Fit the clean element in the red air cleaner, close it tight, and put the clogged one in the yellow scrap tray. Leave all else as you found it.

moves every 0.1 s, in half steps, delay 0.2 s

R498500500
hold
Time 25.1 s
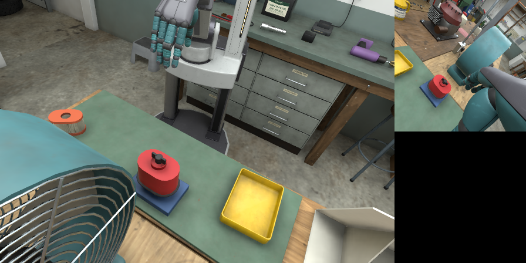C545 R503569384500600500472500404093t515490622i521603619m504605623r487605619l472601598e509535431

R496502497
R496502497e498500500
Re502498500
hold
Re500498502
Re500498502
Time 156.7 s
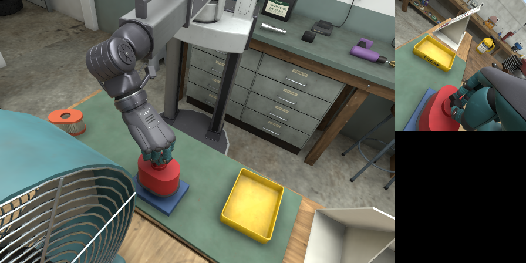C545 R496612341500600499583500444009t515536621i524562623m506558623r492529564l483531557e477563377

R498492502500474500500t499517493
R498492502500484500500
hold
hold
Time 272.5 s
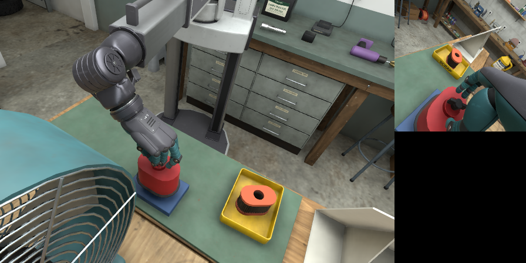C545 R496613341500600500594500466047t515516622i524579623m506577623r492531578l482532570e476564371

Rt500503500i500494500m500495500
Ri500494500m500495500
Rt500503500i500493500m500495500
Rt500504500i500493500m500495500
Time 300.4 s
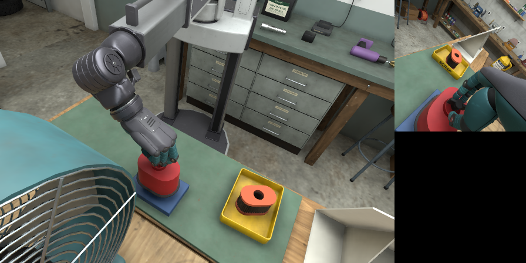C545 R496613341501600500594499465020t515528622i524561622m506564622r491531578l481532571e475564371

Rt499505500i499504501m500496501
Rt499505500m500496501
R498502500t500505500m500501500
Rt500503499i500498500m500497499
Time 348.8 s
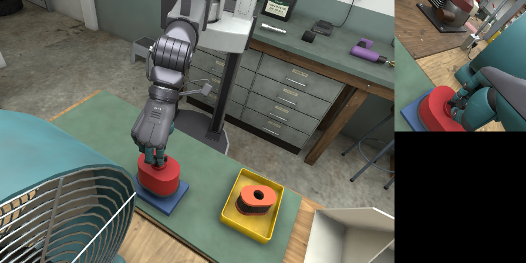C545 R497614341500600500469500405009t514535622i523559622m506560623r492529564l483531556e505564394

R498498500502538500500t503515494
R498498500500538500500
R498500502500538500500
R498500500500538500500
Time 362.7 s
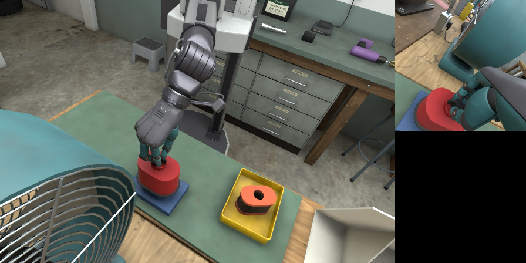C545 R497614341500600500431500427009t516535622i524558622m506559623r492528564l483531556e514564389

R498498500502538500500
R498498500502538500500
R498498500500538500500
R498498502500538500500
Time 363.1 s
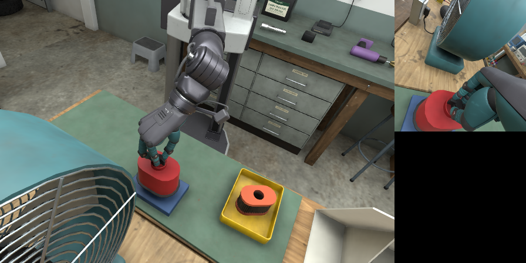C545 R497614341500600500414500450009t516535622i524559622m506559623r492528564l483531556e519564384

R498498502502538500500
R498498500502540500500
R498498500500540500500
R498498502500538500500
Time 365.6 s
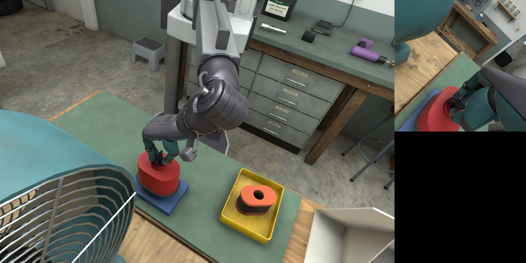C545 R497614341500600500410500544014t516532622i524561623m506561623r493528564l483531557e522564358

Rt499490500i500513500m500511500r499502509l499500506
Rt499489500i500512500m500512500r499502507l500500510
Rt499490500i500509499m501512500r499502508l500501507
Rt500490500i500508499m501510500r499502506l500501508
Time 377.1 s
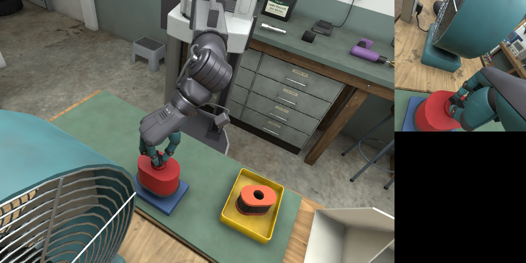C545 R497614342500600500411500454006t520536621i524559622m504555622r492529564l483531557e520564382

R498498500502520500500t499526487i498488496m501487493
R496500499502514500500
Rm499485492
Ri497490497
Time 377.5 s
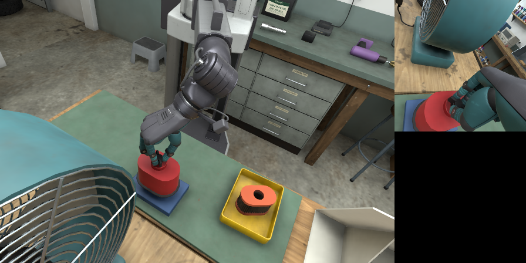C545 R497614342500600500405500468007t518536621i525559622m507557623r492529564l483531557e521564379

hold
R496498499500502500500t500525488i497491498m500486493
R496498501500510500500t500526487i498490497
R498498502500520500500
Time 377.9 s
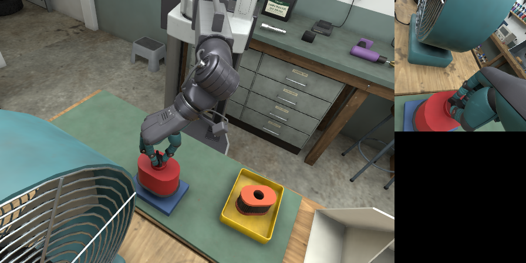C545 R497614341500600500405500470007t517536621i524559622m505557623r492529564l483531557e521564378

R498498500500526498500t499526487m499485492
R498498500500528498500t499523489i498492498m499486493
R498498500500528500500t498518492i498495498m499488494l501500500
R498500502500528500500
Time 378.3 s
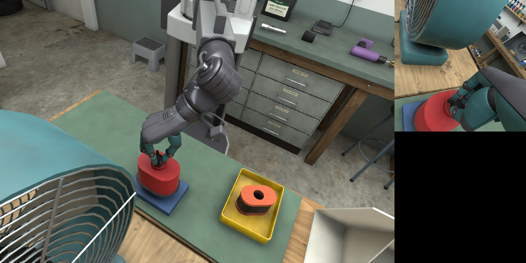C545 R497614342500600500401500484008t516536621i525559622m506558623r492529564l483531557e523564374

R498500500500528500500
R498498502502528500500t500520491l500500501
R498498502502528498500t500518492
R498498502500528498500t500520491
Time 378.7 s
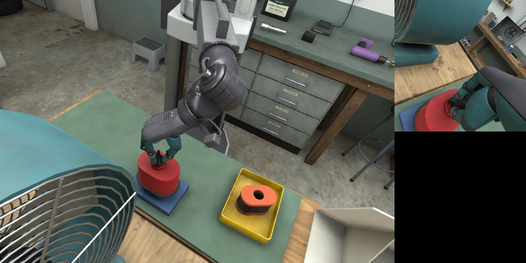C545 R497614341500600500400500504008t515535621i524559622m506558623r492529564l483531556e524564368

R498498502500526500500t500522490i498493498m500486493
R498498502500526500500t500521491i499494498m500487494
R498498502500528500500t500523490i499493498m499486493
R498498500500526500500t500518492i499495498m499488494
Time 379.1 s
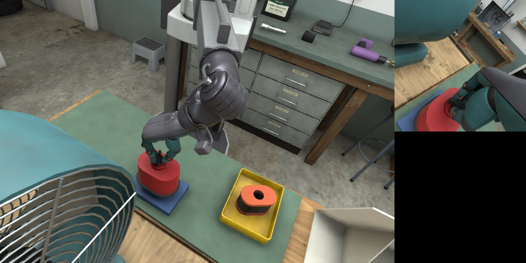C545 R497614341500600500403500524008t515535621i524559622m506558623r492529564l483531556e524564363

R498498500500516498500t500520492m499487494
R498498502500506498500t501522490i498494498m500486493
Rt500518492i499496499m499487494
Rt501520492i499495499
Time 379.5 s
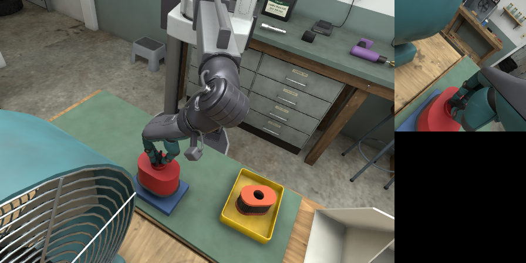C545 R497614341500600500407500538008t514535621i524559622m506558623r492529564l483531556e523564359

R498498502500500500500t502526488i498491498m499484492
R498498502500508500500t504533482i497486496m500480489
R498498502500516500500
R498498502500518500500t504535480i497484494m500477488
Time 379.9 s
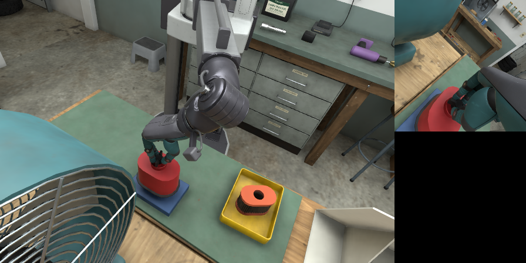C545 R497614341500600500408500538008t515535621i524559622m505558623r492529564l483531556e523564359

R499498504500518500500
R500498502500520498500
R498498502500520498500t502529486i497490497m499481491l501500500
R498498500500520500500t502530485m499481490
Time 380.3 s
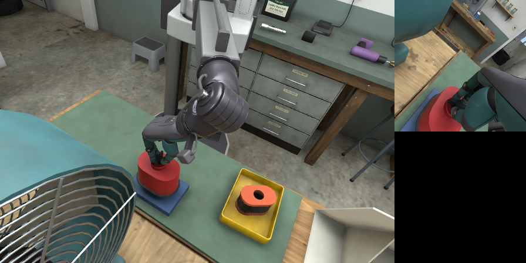C545 R497614341500600500413500550007t515535622i524557622m506558623r492529564l483531556e522564355

R498498500500518500500t502527487i498492497m499482491
R500498500500518500500t502527488i498491497
R500498502500518500500t503530485i498489496m502481490
R501498504500512498500t502532483i497488496m504481489
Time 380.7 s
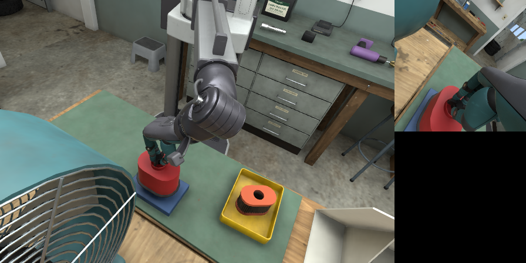C545 R496614341500600500421500562006t515535622i524557622m502556623r492529564l483531556e520564351

Rt503535480i497485495m504479488
Rt502535480
hold
Rt500527486i497489496m500483491l500500501
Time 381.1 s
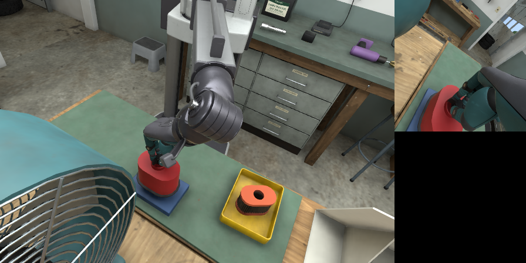C545 R497614341500600500426500567006t517536622i525557622m504557623r492529564l483531556e519564350

Rt499510496i499497499m500494497r500500499l500500501
Rt500500499i500501500m499500500r501500500l501500500
Rt499500500i499500500m498500500r500500499l501500500
Ri499501500m499500500r499500500
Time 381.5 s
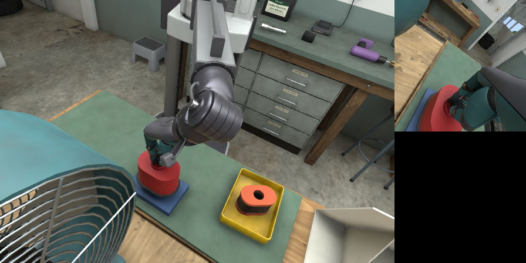C545 R497614341500600501426500567008t517535622i526558622m506558624r492529564l483531556e519564350

Rt500500499m500501499r499500500
Rt500498499i499502500m500503499
Rt500495499i500507501m500507499r500500503l500499503
Rt499491500i499512501m501511499r499501506l500500509
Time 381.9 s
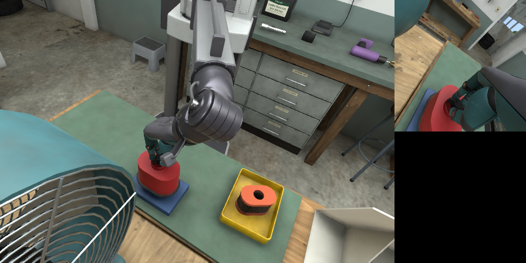C545 R497614341500600500426500567012t517533622i525560622m504560623r492529564l483531556e520564350

Rt499490500i499514500m501511499l500500507
Rt499490501m501510500l500502510
Rt499490500i500508499m501509500r500500505
Rt500489501i500508500m501510501r500500505
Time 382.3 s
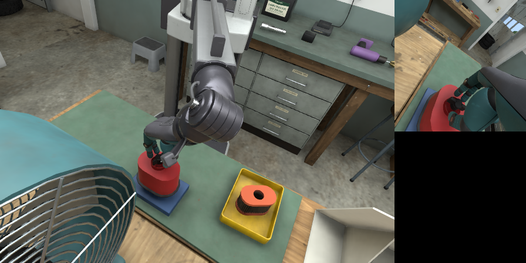C545 R497614341500600500426500567035t515523621i524574623m505572622r492530571l482530563e520564350

Rt500492500i500507500m501508500r500501504l500501505
Rt500496500r500501503l500501502
Rl500501502
R498500500500498500500
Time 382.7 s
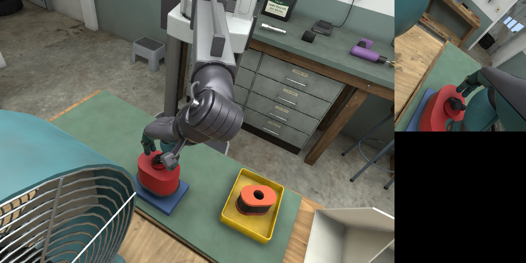C545 R497614341500600500426500567054t515513622i524582623m506582623r492531577l482532570e520564350

R496500501500488500500
R496498501500476500500
R498498502498458500500
R498498500498442500500
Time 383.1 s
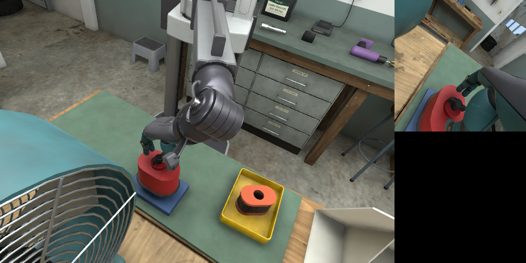C545 R497614341500600501420500560055t515513622i524583623m506583623r492531578l482532570e520564352

R498500502500434500500
R498500502500432500500
R498500500498434500500
R498498500498434500500
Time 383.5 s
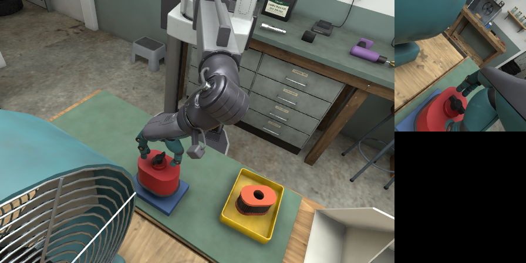C545 R497614342501600501402500520055t515513622i524583623m506583623r492531578l482532570e524564364

R496498501498432500500
R496500501498432500500
R496500499498434500500
R496500499498434500500
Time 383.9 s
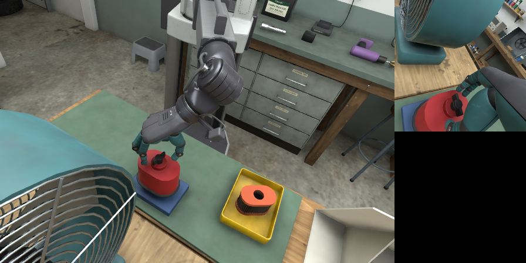C545 R497614342500600501404501472055t515513622i524583623m506583623r492531578l482532570e521564377

R498500500498432500500
R498500500498432500500
R496500501498434500500
R496500499498434498500
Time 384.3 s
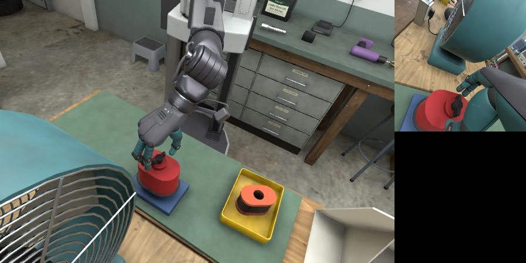C545 R497614341500600501428500430055t515513622i524583623m506583623r492531578l482532570e515564388

R496500499498432498500
R498500500498432498500
R498500502498434498500
R496498499500434498500
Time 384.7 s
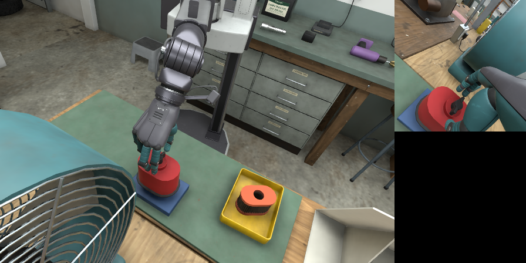C545 R497614341500600500469500405055t515513622i524583623m506583623r492531578l482532570e505564394

R496498499500432498500
R496498499498432498500
R496500499498434498500
R496500499500436498500
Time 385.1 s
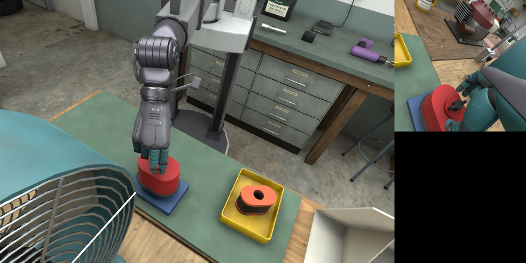C545 R497614342499600500517500401055t515513622i524583623m506583623r492531578l482532570e493564393

R496500499500444498500
R496500499500456498500
R498500500500470498500
R498500500500480498500
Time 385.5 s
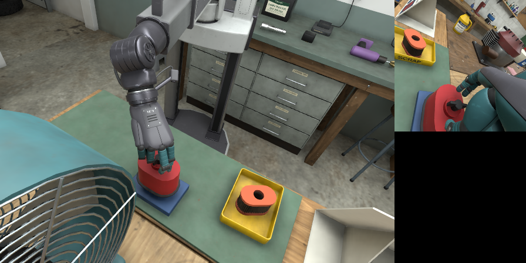C545 R496614342499600500554500416055t515513622i524583623m506583623r492531578l482532570e485564387

R498500500500490498500
hold
hold
Rt500501500i500497500m500498500
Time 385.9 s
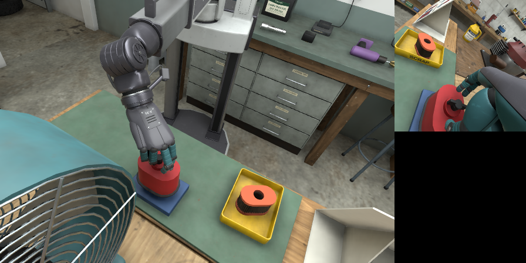C545 R496614342500600500561500421055t515513622i524583623m506583623r492531578l482532570e483564385

Rt500504500i500494500m500495500
Ri500494500
Rt500504500i500494500m500495500
Ri500495500m500495500
Ri500495500m500495500
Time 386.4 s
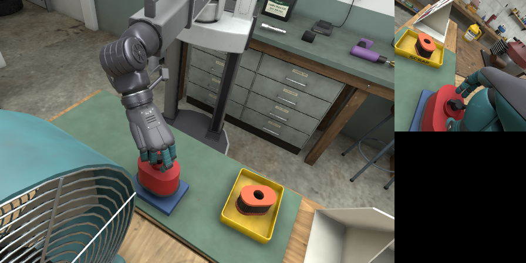C545 R496614342500600500561500421046t515516622i524577623m506578623r492531578l482532570e483564385

Rt500502500i500496500m500495500
Rt500502500i500496500m500495500
Rt500504500i500496500m500495500
Rt500505500i500496500m500495500
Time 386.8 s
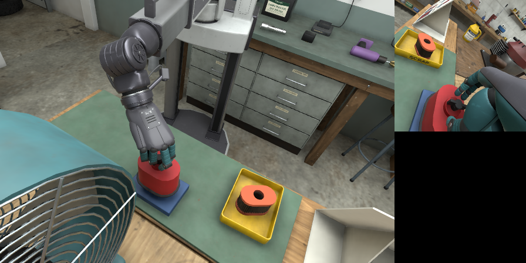C545 R496614342500600500561500421038t515518622i524571623m506572623r492531578l482532570e483564385

Rt500505500i500496500m500495500
Rt500505500i500496500m500495500
Rt500505500i500496500m500495500
Rt500505500i500496500m500495500
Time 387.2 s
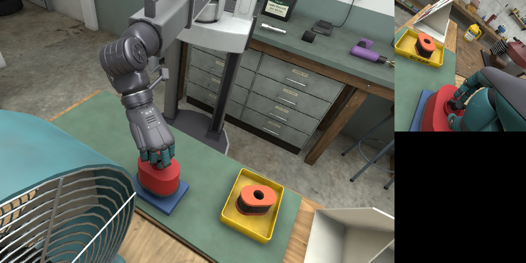C545 R496614342500600500561500421027t515524622i524566623m506565623r492531578l482532570e483564385

Rt500505500i500496500m500495500
Rt500505500i500496499m500495500
Rt500505500i500496499m500499500
Rt499505500m500501500
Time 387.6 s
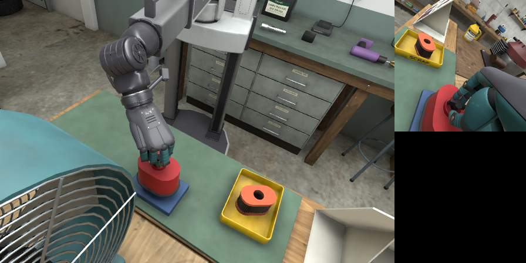C545 R496614341500600500561500421016t516529622i524561623m506561623r492531578l482532570e483564385

Rt499505500i500504501
Rt500501500m500498500
Rt501511496i499497499m499492497r500500498l501500499
Rt503522490i498489497m499486494r500499496l501499496
Rt502518492i499491497m499488494l502499496
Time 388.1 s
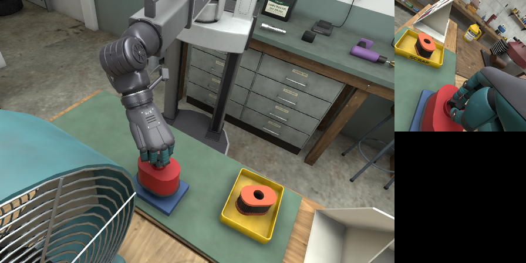C545 R496614342500600500561500421014t515533622i524564623m506561624r492531578l482532570e482564385

Rt502514494i499496499m500490496r500499496l502499496
Rt502517493i499495499m500489495r500499496l502500496
Rt502520491i499493498m500488494r500499496l501499496
Rm499488494r500499496l501499496
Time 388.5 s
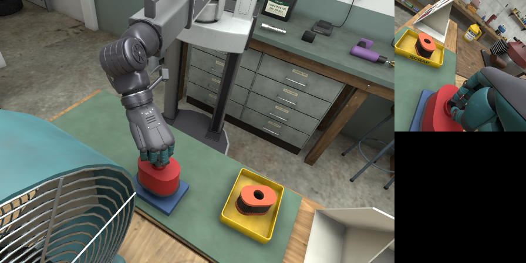C545 R496614342500600500561499421010t516535621i523560622m506559623r492530574l483531565e482564385

R498498500500502500500t502521491i499492498m498487494r500499496l501499496
R500498500500510500500r500499496
R498496500500522500500t502523490i498491498m499486494r500499496l500500498
R498498500500526500500t503526488i498490497m500485493r500499496l500501498
R498498500500528500500t503524489i498491497m500486493r500500496
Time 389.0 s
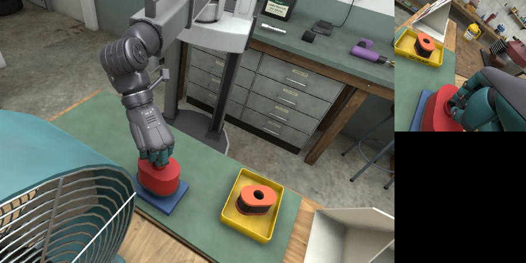C545 R496614342500600500557500418009t515535621i524559622m505559623r492528569l484530559e484564387

R498498500500528500500t503523490i498492498l500501499
R498498500500528500500t504526487i498491497m500485492
R498498500500528500500t505529485i498489496m500483491r499501497
R498498500500528500500t505530484i498488496m499482491
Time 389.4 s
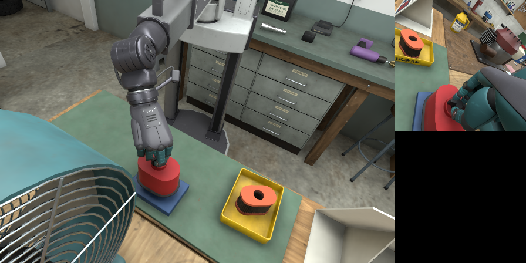C545 R497614342501600500540500408009t515535622i523559622m505559623r492528565l483531557e488564390

R500498500502528500500t504527487i498489497m497484492l501500500
R502498502502526500500t504530484i498488496m495482491
R500498502500526500500t506530484
R500498502500528500500l500500501
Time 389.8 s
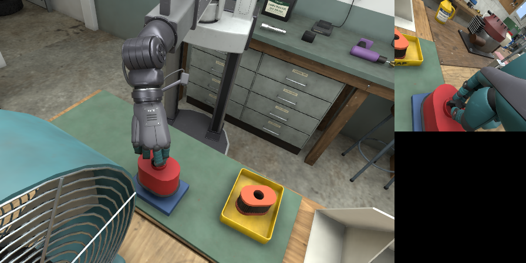C545 R496614341501600500521500402009t514535622i524558622m509560623r492529564l483531556e492564392

R500498502500528500500t508530484i497490497m495480490
R500498500500526500500
R498498500500516502500
hold
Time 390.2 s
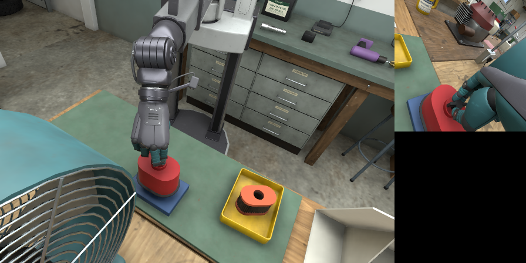C545 R497614342501600500501500400008t513535621i524558622m507560623r492529564l483531556e497564394

R496498499502502500500
hold
hold
R494498501500508500500
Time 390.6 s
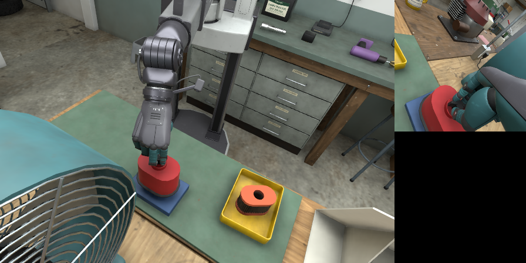C545 R497614341500600500496500400008t514535622i523557622m504559623r492529564l482531556e498564394

R494498501500516500500t509531483m500482490
R494498499500520500500
R496498499500520500500
R500496502500520500500
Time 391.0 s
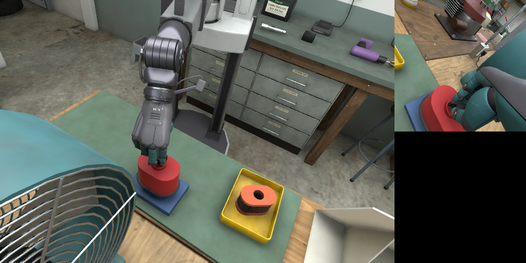C545 R496614341500600500489500401008t515535622i523558622m509559623r492529564l482531556e499564394

R500496502500520500500
R500498500502520500500m494480490
R498498500502518500500
R498496502500512500500i498491497m495479489
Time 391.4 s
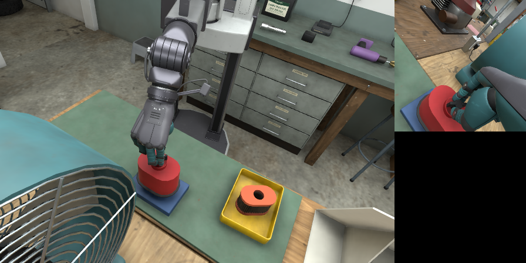C545 R496614341500600499475499403009t514535622i524557622m510560623r492529564l482531556e503564394

hold
Rt511531483m496478488
hold
Rt512535480i498489496m500477487
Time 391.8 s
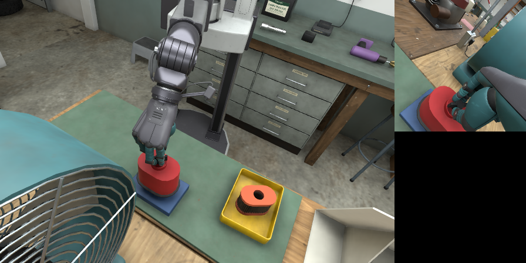C545 R497614341500600499469500405008t513535621i523556622m505560623r492529564l482531556e505564394

R494498501502510500500t512537477i497487495m499475486
R494498501502518500500t512541475i497484494m499472485
R496498499500522500500
R496498501500522500500m498471484
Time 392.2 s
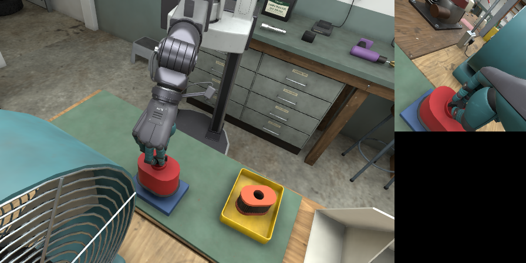C545 R497614341500600500465500406008t514536621i523557622m506560623r492529564l482531556e506564394

R496500501502522500500
R496500499502522500500
R496500499500524500500
R496500501500524500500t513541473m498470482
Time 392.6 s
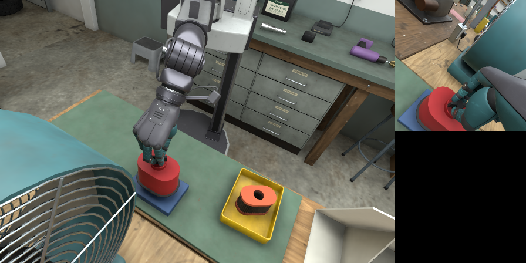C545 R497614341500600500452500412007t514536622i524555621m507560624r492529564l482531556e509564392

R496500501502524500500
R496500501502522498500
hold
R498500502500506500500
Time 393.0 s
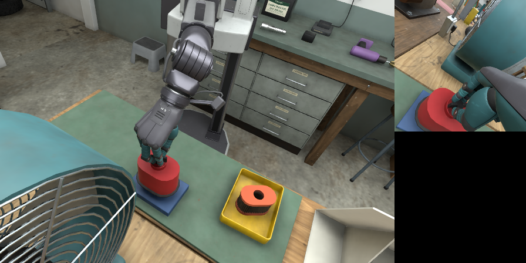C545 R497614341500600500439500421007t513536622i524555621m507560624r492529564l482531556e512564390

Rt515542473i496487495
hold
R496500501502504498500
R496500501502510498500
